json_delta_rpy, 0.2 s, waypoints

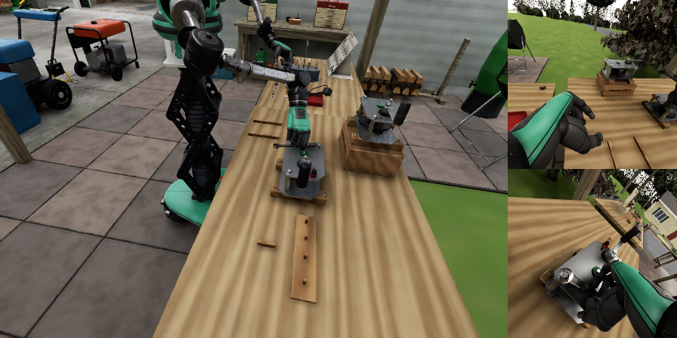R 411 -490 959, 0 0 -100, 2 -100 0, 11, tips 17 27 107, 18 63 106, 7 44 74, -10 40 66, -21 39 59. L 390 -29 1087, -7 -69 -72, -99 11 0, 17, tips 15 -25 124, 15 -70 125, 6 -43 74, -10 -40 66, -21 -40 59. Base. Camera 206 -1237 1447, 5 78 -62, 100 -2 5

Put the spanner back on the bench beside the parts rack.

{"right": {"position": {"x": -3.9, "y": -0.7, "z": -0.3}, "rotation": {"roll": 0.0, "pitch": 0.1, "yaw": 0.0}, "grip": 0.13, "thumb": {"thumb_x": 0.0, "thumb_y": -0.1, "thumb_z": 0.0}, "index": {"index_x": -1.0, "index_y": 4.0, "index_z": 2.0}, "middle": {"middle_x": 0.0, "middle_y": 0.1, "middle_z": -0.5}, "ring": {"ring_x": 0.0, "ring_y": 0.1, "ring_z": 0.0}, "little": {"little_x": 0.5, "little_y": 0.0, "little_z": -0.8}}, "left": {"position": {"x": 0.5, "y": 0.2, "z": 0.0}, "grip": 0.17, "thumb": {"thumb_x": 0.2, "thumb_y": 0.0, "thumb_z": 0.0}, "index": {"index_x": -0.3, "index_y": 0.8, "index_z": 0.0}, "middle": {"middle_x": 0.8, "middle_y": 0.0, "middle_z": 0.1}, "ring": {"ring_x": 0.0, "ring_y": -0.1, "ring_z": 0.0}, "little": {"little_x": 0.1, "little_y": 0.0, "little_z": 0.0}}, "base": {"forward": 0.1, "left": 0.1, "turn_left": 0.0}}
